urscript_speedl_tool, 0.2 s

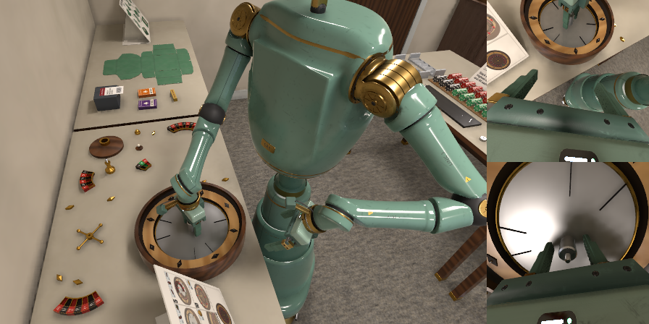R -148 868 607, -1 100 0, -63 -1 78, 57. L 116 728 499, -57 77 29, 44 -1 90, 110. Base. Camera 1754, 2 68 73, 100 -3 0

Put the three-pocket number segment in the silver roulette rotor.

speedl(in_tool([0.005, 0.002, -0.090, 0.00, 0.00, 0.00]), a=5) # right
rq_move(124) # right
speedl(in_tool([0.000, 0.000, 0.000, 0.00, 0.00, 0.00]), a=5) # left
rq_move(0) # left
set_base([0.000, 0.000, 0.00])
